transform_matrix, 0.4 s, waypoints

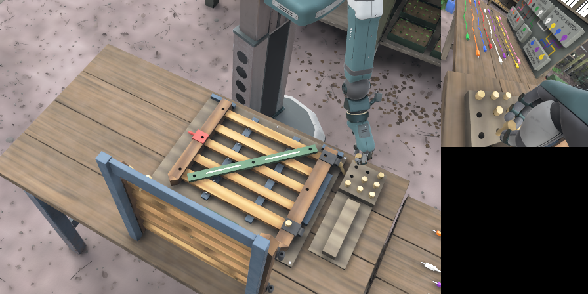R 538 -270 112, 0 -1 -100, 86 -51 1, 12, tips 15 34 124, 24 61 125, 6 61 125. Base. Camera 787 -1114 1397, -38 37 -85, 70 72 0
matrix: 0.512 0.859 0.003 0.538 0.859 -0.512 -0.005 -0.270 -0.003 0.005 -1.000 0.112; gripper: 0.012; thumb: 0.015 0.034 0.124; index: 0.024 0.061 0.125; middle: 0.006 0.061 0.125
base: 0.000 0.000 0.000

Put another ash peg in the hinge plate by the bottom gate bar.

matrix: 0.623 0.782 0.000 0.463 0.782 -0.623 -0.002 -0.304 -0.002 0.001 -1.000 0.118; gripper: 0.000; thumb: 0.017 0.050 0.119; index: 0.023 0.054 0.123; middle: 0.006 0.054 0.122
